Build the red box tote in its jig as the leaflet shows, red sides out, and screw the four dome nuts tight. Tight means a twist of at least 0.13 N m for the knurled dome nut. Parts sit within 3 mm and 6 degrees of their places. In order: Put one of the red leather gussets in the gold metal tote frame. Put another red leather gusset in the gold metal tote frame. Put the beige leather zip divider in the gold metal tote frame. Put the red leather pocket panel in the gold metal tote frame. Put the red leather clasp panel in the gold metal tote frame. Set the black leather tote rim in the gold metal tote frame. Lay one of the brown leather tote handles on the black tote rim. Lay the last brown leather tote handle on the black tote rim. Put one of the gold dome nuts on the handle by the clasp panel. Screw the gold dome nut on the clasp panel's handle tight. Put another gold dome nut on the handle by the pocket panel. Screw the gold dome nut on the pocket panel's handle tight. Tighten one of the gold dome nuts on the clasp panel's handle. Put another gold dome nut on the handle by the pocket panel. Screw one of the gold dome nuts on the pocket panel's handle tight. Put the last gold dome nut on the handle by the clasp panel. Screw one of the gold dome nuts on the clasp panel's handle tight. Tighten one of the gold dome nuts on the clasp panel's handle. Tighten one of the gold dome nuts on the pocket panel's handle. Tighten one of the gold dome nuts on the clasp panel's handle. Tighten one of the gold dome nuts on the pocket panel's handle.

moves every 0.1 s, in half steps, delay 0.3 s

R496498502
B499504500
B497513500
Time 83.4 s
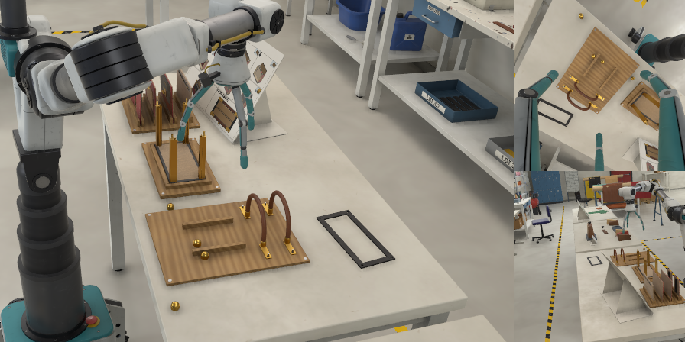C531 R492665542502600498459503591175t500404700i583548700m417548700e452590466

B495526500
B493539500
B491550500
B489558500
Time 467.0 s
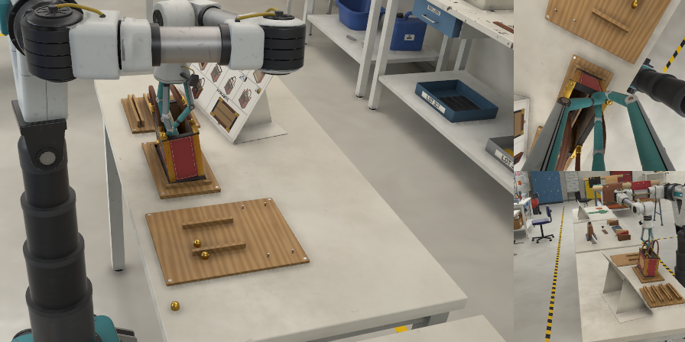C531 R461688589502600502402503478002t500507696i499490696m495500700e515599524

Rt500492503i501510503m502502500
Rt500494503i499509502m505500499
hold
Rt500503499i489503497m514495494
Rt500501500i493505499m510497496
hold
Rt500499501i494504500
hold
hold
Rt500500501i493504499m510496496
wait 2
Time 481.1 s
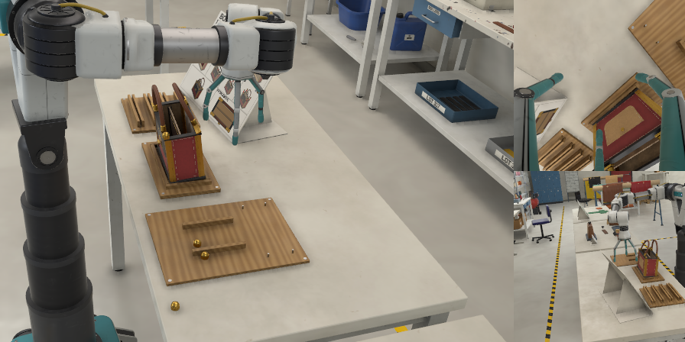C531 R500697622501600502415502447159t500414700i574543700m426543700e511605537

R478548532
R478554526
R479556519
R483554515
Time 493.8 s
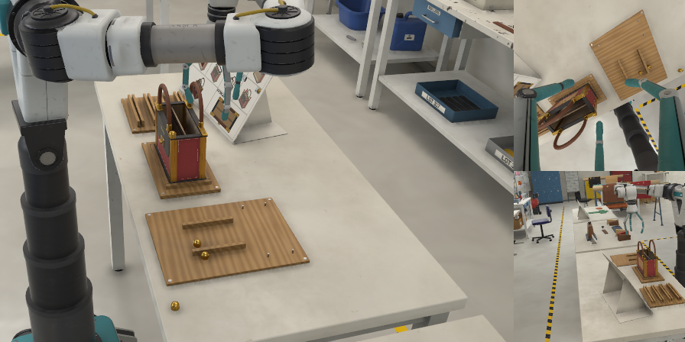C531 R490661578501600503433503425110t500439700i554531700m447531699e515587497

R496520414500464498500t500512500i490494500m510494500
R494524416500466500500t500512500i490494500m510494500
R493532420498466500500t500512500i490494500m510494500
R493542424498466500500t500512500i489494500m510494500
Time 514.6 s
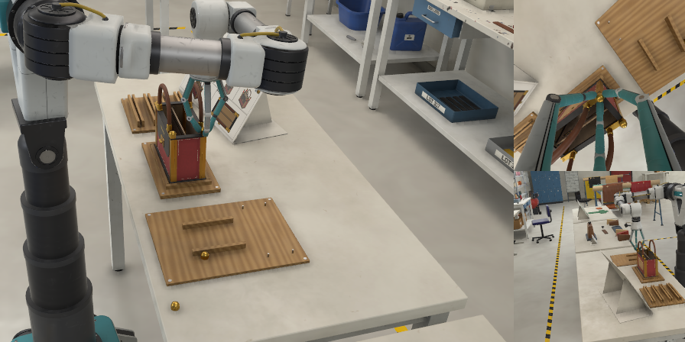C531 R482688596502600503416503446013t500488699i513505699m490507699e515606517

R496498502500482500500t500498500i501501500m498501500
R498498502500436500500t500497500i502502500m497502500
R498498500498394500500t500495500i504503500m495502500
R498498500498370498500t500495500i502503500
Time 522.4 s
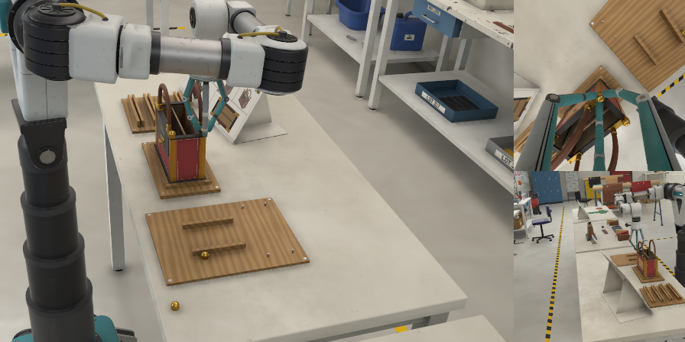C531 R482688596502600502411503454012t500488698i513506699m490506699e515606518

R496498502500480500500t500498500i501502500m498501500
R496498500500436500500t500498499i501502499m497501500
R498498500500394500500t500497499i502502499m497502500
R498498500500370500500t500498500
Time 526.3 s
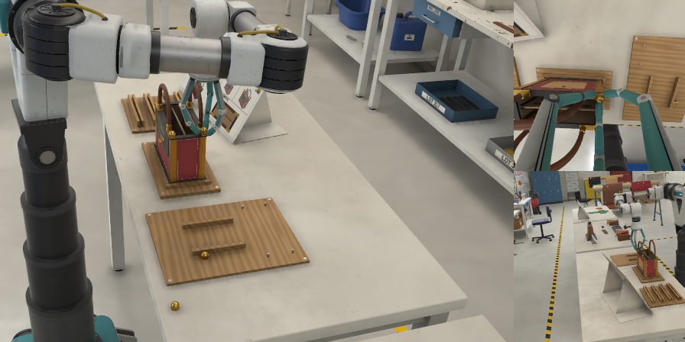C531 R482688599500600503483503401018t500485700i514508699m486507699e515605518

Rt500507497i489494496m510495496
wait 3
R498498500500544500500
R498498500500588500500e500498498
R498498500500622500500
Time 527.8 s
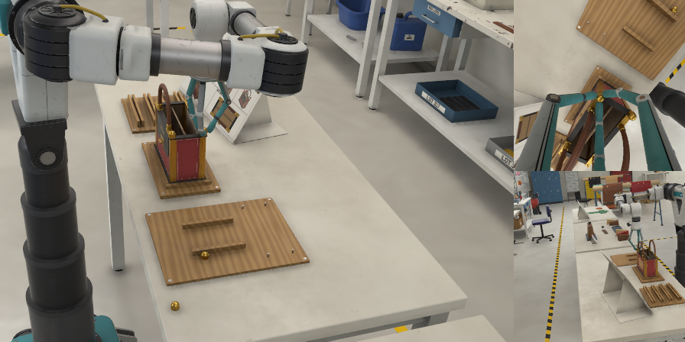C531 R481688596502600502404503472014t500488698i514506699m489507698e515606517

R498498500500414500500t500497500i502502500m497501500
R498498500500380500500m498501500
R498498500500364500500t500497500i501502500m498501500
R496498500500360498500t500497501m498501501e502486496
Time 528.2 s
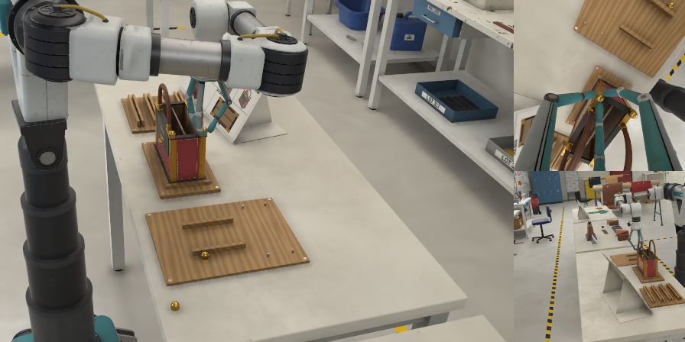C531 R481688596502600502406503466019t500485699i516507699m486508699e515606518

R496498502500366498500t500501501i497500500m501500501
R496498502500402500500t500503501i496498500m503498501
R498498502500446500500t500505500i496498500
Rt500504500i496498500m504497500
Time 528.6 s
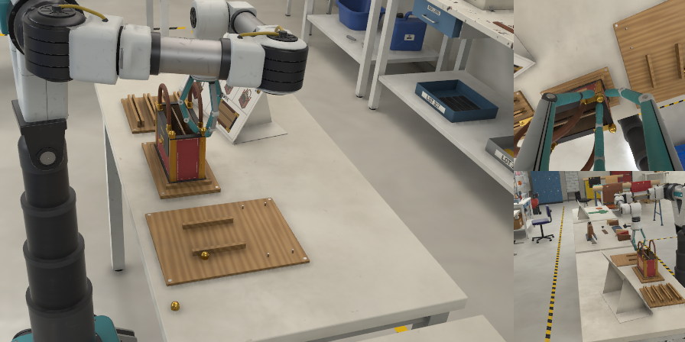C531 R482688598501600503453503412025t500481699i517509699m484509699e515605518

Rt500504498i495497498m505497498
Rt500507497i490494496m510494496
Rt500509496i488492494m513493494
hold
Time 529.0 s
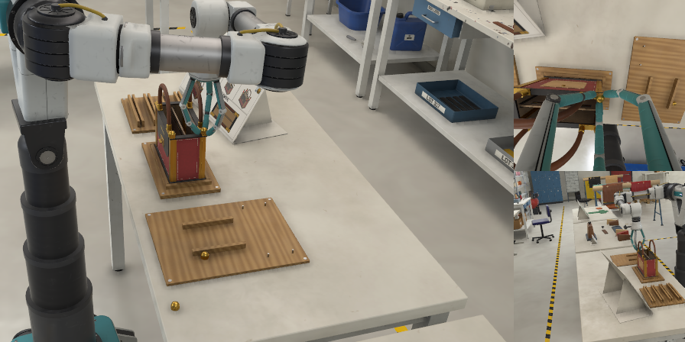C531 R482688599500600503484503401016t500487700i513508700m487507700e515604518

Ri488492495
Rm512493495
Rm513493495
Rt500508497i487492495
Rt500509497m513492495
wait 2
R498496502500544500500
R498496502500588500500
R498496502500624500500
R496496500500634500500
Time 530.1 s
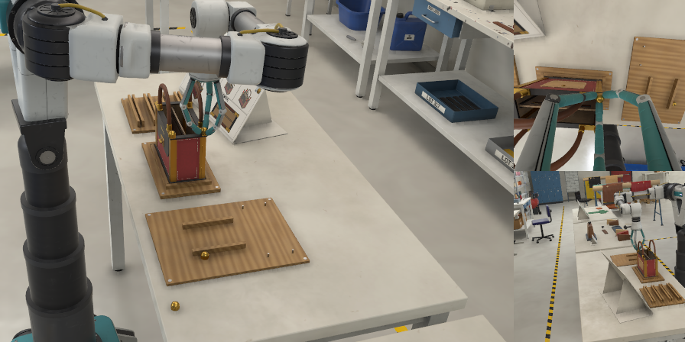C531 R482688599500600503484503401013t500488698i511507699m488506699e515604518

R496496500500638500500i485495494m513491494e500504496
R496496500500632500500t500506498i488496496m510493496
R496496500500598500500t500502499i496499499m503498499
R496496500500556500500t500499500i500501500m499500500
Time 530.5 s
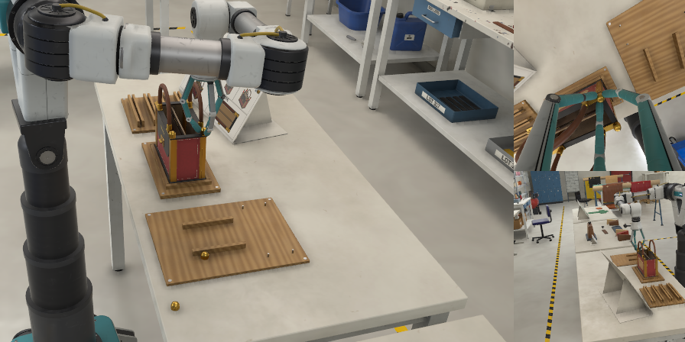C531 R482688597501600503428503431013t500489698i513505699m489507699e515606518

Rt500499500i501501500m498501500
R496498500500500500500t500499500i501502500m498501500
R496498500500458500500t500498500i501502500m498501500
R496498502500414500500t500497500i502502500m497502500
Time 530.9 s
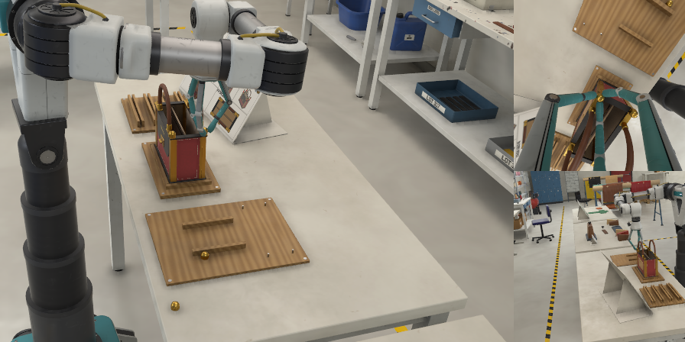C531 R481688596502600502403503476015t500487698i514505699m488507699e515606517

R496498502500380498500
R498498502500364498500t500498500m497501500
R498498500500360498500t500497500i501501500m498501500
R498498500500366500500t500500501i498500500m501499500
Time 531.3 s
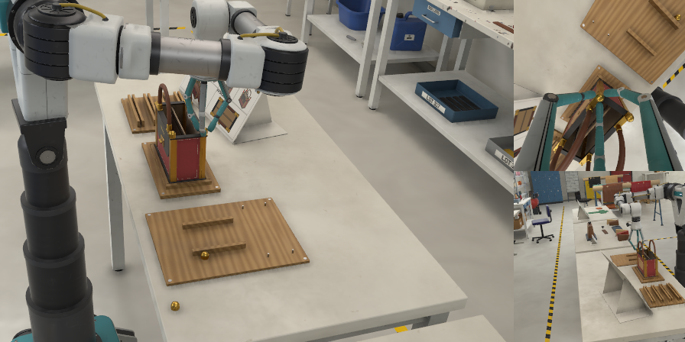C531 R482687596502600502412503452021t500484698i516508699m486509699e515606517

R496498500500402500500t500502501i496499500m503498500
hold
Rt500504500i496498500m503498500
Rt500499500i500501500m499500500
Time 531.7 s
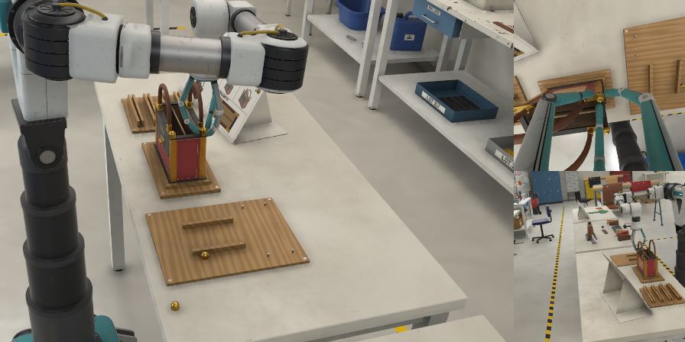C531 R482687598500600503469503405023t500482699i516508699m484509699e515605518

Rt500503499i495497499m504497499
Rt500507497i490494496m509495496
Rt500512496i485491494m514492495
Rt500507498i488494495m511494496
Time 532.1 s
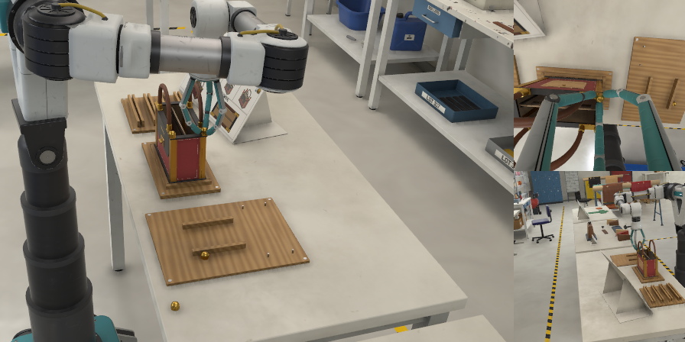C531 R482687599500600503484503401018t500485699i514508699m487508699e515604518

Rt500504499i490496497m508496498
Rm508496497
R498498502500524500500
R498498502500566500500e500498498
R498498502500604500500
R496498502500628500500
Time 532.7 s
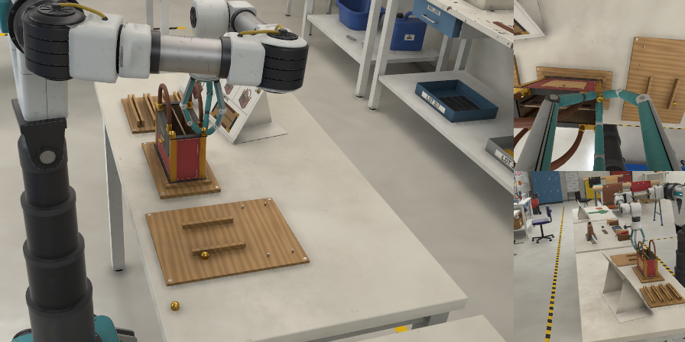C531 R482687599500600503484503401013t500488698i512506699m488506698e515605518

R496498502500636500500
R496498500500640500500t500505499i489495496m509495497
R496498500500616500500t500503499i494498498m504497499
R496498500500576500500t500501500i499500500m499500500
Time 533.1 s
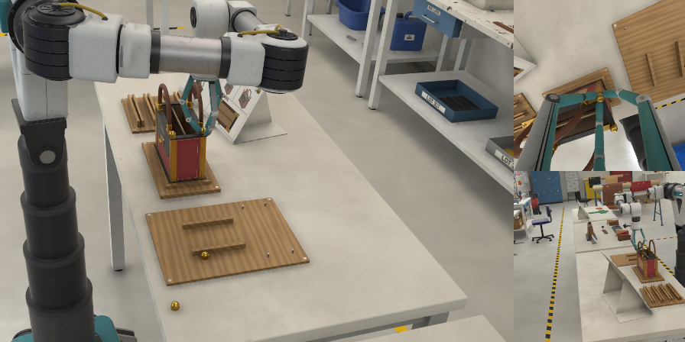C531 R482687597501600503435503424013t500488698i513506699m489507698e515605518

Rt500499500i500501500m499501500
R496498502500514500500t500499500i501502500m498501500
R496498502498480500500t500498500i501502500m498501500
R498498502498436500500t500497500i502502500m497502500
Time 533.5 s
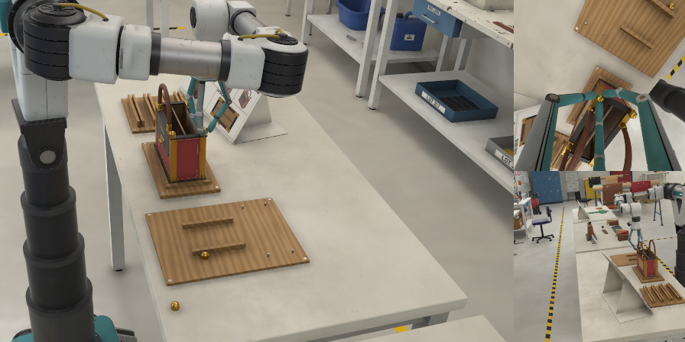C531 R481687596503600502403503474015t500487699i514506699m488507699e515606517

R498498500500394500500e502488496
R498498500500370500500t500497500i502501500m498501500
R498498500500362500500t500497501i501501500m498501501
R496498500500358498500i501501500m498501501
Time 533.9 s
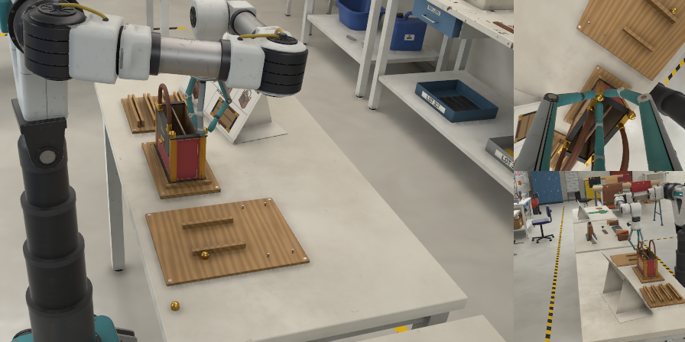C531 R481687596502600502409503459021t500484699i516508699m486509699e515606518

R496498502500382498500t500503501i495498500m502498501
R496498502500424500500t500505500i495498500m504498500
R498498500500466500500t500505500m504497500
Rt500502499i498499499m502499499
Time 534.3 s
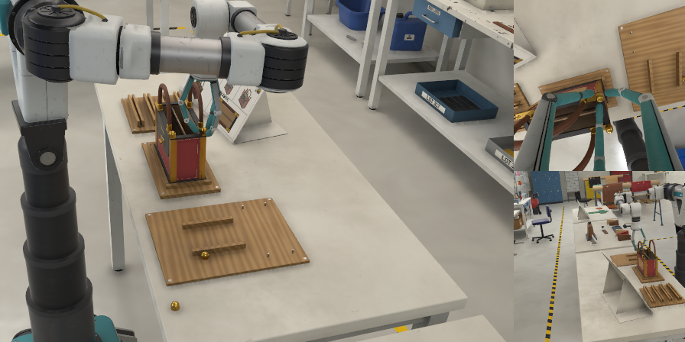C531 R482687598500600503462503408026t500481700i517509700m484510699e515605518

Rt500505498i493496497m506496497
Rt500509496i488493495m512493495
Rt500509497i487492495m512493495
hold
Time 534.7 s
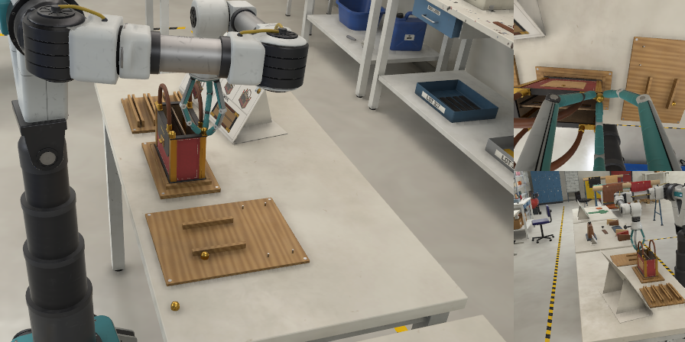C531 R482687599500600503484503401015t500487699i512507699m487507699e515604518

Rm512493495
Rt500509497
R496498502500508500500i487492495m513493495
R496498502500544500500
R496498502500586500500
R496498502500618500500t500510497m513492495e500502496
R496498502500632500500t500507498i487495496m509491496
R496498502500638500500t500505498i489497496m506492497
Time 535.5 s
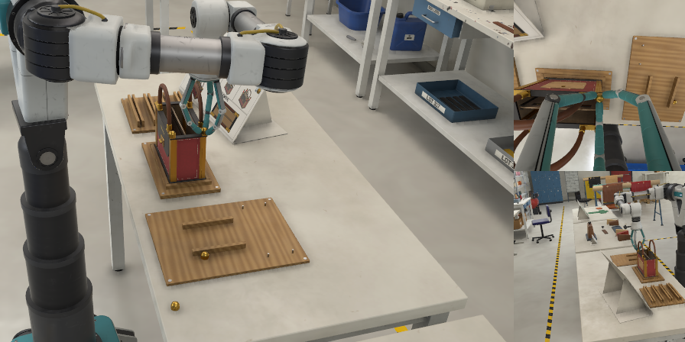C531 R482687599500600503478503402013t500488698i511507699m489507698e515604518

R496498500500632500500t500504499i491498497m506494498
R496498500500598500500t500502499i497499499m502499499
R496498500500556500500t500501500i501500500m500502500
R496498502t500499500m499502500
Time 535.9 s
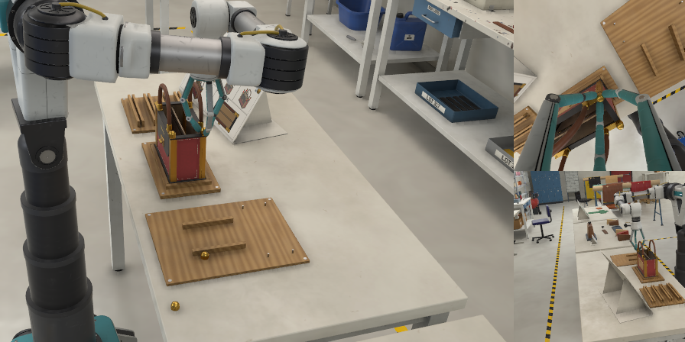C531 R482688597502600502422503438013t500488698i513505699m489507698e515605518

R496498502500500500500t500499500i501501500m498501500
R496498500500458500500t500498500i501502500m498501500
R496498500500414500500t500497500i502503500m497501500
R498498500500380498500i502502500m498501500
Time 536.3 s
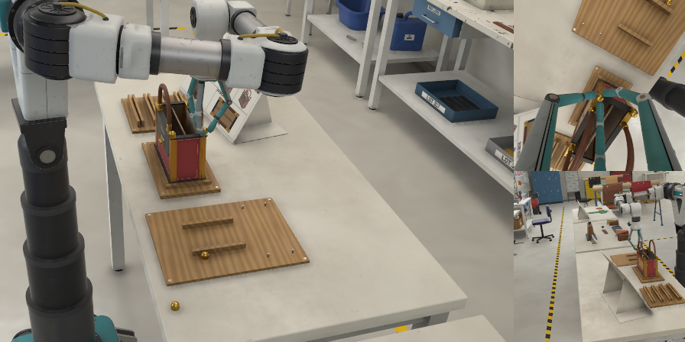C531 R481687596502600502403503476016t500487699i515505699m489509698e515606517

R498498500500364498500t500498500m498501500
R498498502500360498500t500498500i501501500m498500500
R496498502500366500500t500501501i497500500m500498501
R496498502500402500500t500503501i496499500m502497501
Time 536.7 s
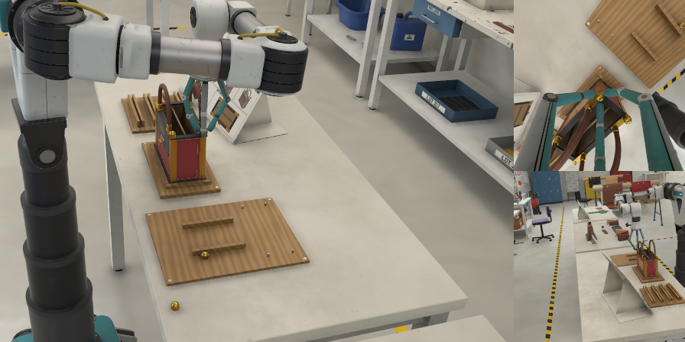C531 R482687596502600502417503444022t500483699i517508699m486510698e515606518

Re502492496
R498498500t500504500i496498500m504498500
Rt500504499i496498499m504498499
Rt500507498i491495497m509495497
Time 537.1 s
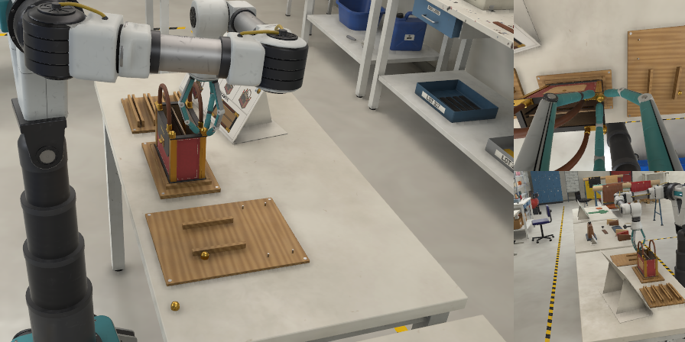C531 R482687599500600503475503403021t500484699i515508699m485509699e515605518

Rt500509496i487493495m513493495
Rt500506497i490494496m510495496
Ri490495496
hold
hold
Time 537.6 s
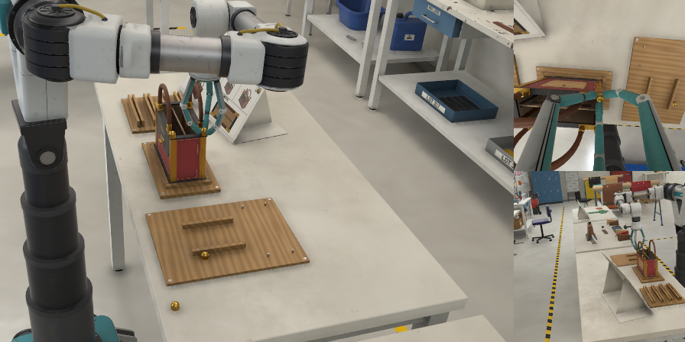C531 R482688599500600503484503401013t500489698i512506699m489506699e515604518

R498496500500544500500
R498496502500588500500
R498498502500624500500
R496498502500634500500
R496498500500638500500
R496498500500632500500t500505499i491497497m508495497e500504496
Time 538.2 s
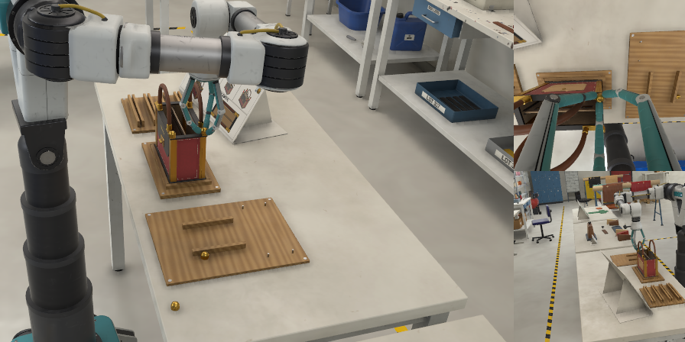C531 R482687598500600503467503406013t500488698i512506699m489506699e515604518

R496498500500598500500t500502500i496499499m502498499
R496496500500556500500t500499500i500501500m499500500
Ri501501500m498501500
R496498502500500500500t500498499i501501500m498501500
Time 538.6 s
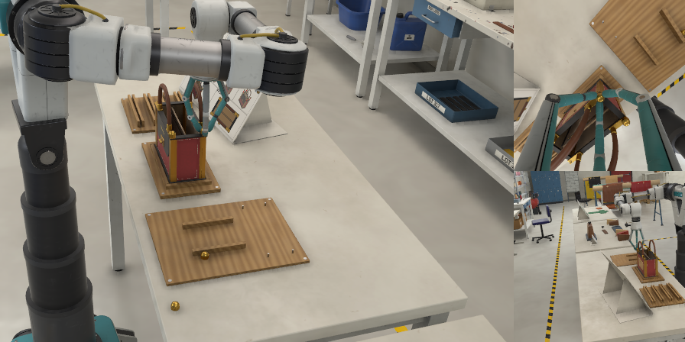C531 R482688596502600502411503454013t500488698i513506699m489507699e515606517

R496498502500458500500t500498500i501502500m498501500
R496498502500414500500t500497500i502502500m497502500
R496498502500380500500
R498498500500364498500t500497500i502501500m497502500
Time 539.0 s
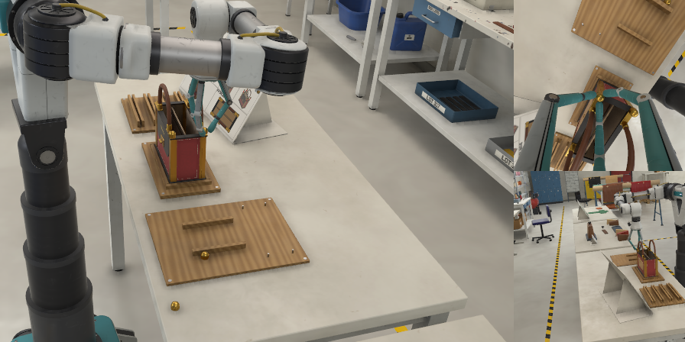C531 R481687596502600502403503477017t500486698i515507699m487507699e515606517

R498498500500360498500t500497501i501501500
R498498500500366498500t500500501i497500500m501499500
R496498500500402500500t500502501i496499500m503498500
Rt500504500i496498500
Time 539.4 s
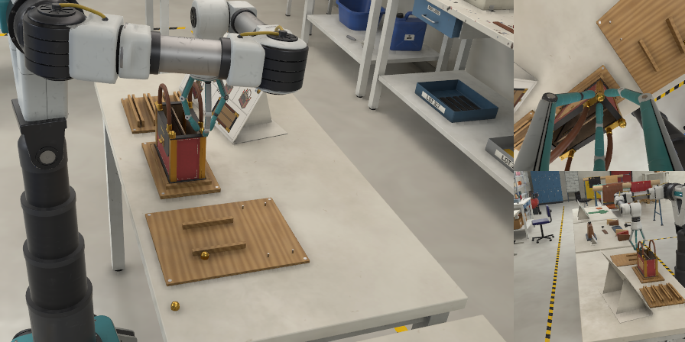C531 R482687597501600503429503429023t500483698i517509699m484509699e515605518

Rt500504500i496498500m503498500
R498498502t500504500i497498500m503498500
Rt500501500i497498499
Rt500505498i492495497m507496498
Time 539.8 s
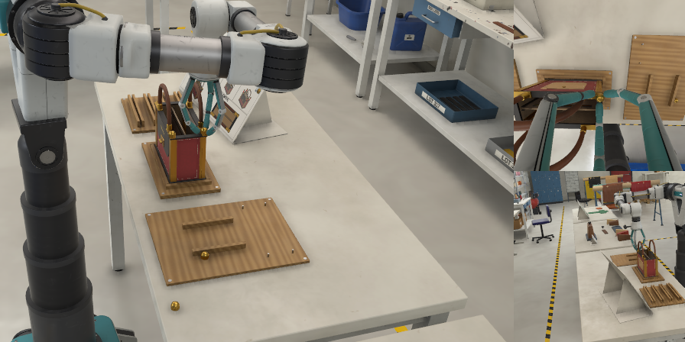C531 R482687599500600503482503402020t500484699i514508699m486508699e515604518

Rm507496497
hold
Rt500504498i491494496m508495496
Rt500505498i490494496m508495497
R498498500500524498500
R496498500500566500500t500506498i489493495m509495496
R496498500500604500500t500505499i491494497m508495497e500500498
R496498502500628500500
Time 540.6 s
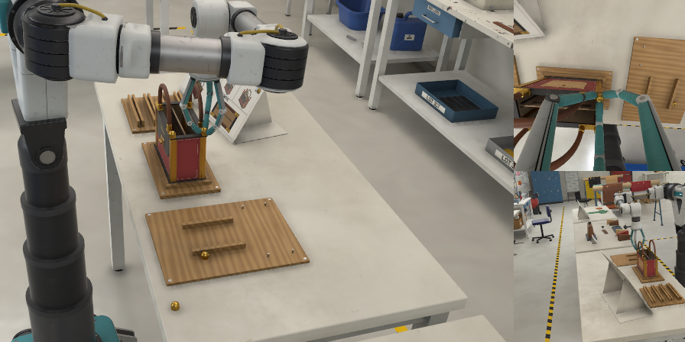C531 R482687599499600503484503401014t500488698i512507699m488507698e515604518

R496496502500636500500i490497496
R496498502500638500500t500506498i488497496m507493497
R496498502500616500500t500503499i494498498m504496499
R496498500500576500500t500500499i500499500m500501500
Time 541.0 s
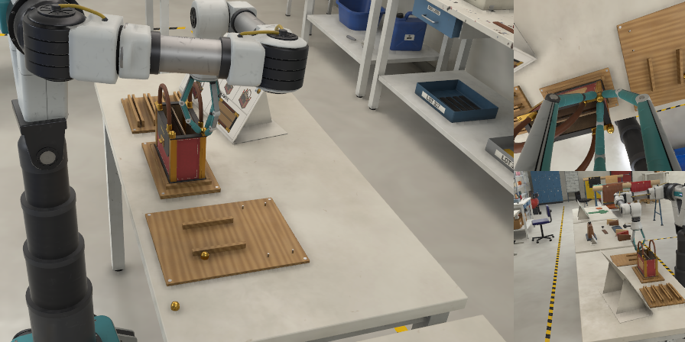C531 R482688597501600503442503418013t500487698i512506699m489508698e515605518

R496498502500538500500t500499500i501500500m499501500
Rt500498500i501501500m498501500
R496498502500482500500t500498500i501502500m497501500
R496498500500436500500t500497500i501502500m497501500
